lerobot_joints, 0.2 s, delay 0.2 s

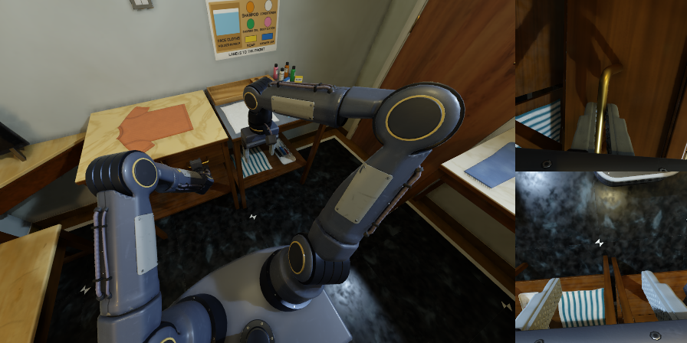R joints 21 15 37 98 -29 78 25, 421 -218 912, 0 0 -100, 1 100 0, 85. L joints -26 66 -7 92 -137 42 56, 656 4 713, 88 0 -48, 48 0 88, 10. Torso joints 355. Base. Head -25 52. Camera 40 -33 1362, 56 -26 -79, -42 -91 0
{"right_j1.pos": 20.8, "right_j2.pos": 15.0, "right_j3.pos": 37.4, "right_j4.pos": 97.9, "right_j5.pos": -29.0, "right_j6.pos": 77.7, "right_j7.pos": 24.7, "right_grip.pos": 77, "left_j1.pos": -26.1, "left_j2.pos": 65.6, "left_j3.pos": -6.6, "left_j4.pos": 91.8, "left_j5.pos": -137.3, "left_j6.pos": 41.6, "left_j7.pos": 55.7, "left_grip.pos": 9, "t1.pos": 355.1, "forward.pos": 0.0, "left.pos": 0.0, "turn_left.pos": 0.0, "pan.pos": -25.0, "tilt.pos": 52.0}

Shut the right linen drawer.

{"right_j1.pos": 20.8, "right_j2.pos": 15.1, "right_j3.pos": 37.4, "right_j4.pos": 97.8, "right_j5.pos": -29.0, "right_j6.pos": 77.8, "right_j7.pos": 24.8, "right_grip.pos": 77, "left_j1.pos": -26.0, "left_j2.pos": 66.0, "left_j3.pos": -6.7, "left_j4.pos": 91.1, "left_j5.pos": -137.4, "left_j6.pos": 41.3, "left_j7.pos": 55.5, "left_grip.pos": 0, "t1.pos": 355.0, "forward.pos": -0.1, "left.pos": 0.0, "turn_left.pos": 0.0, "pan.pos": -24.9, "tilt.pos": 52.0}
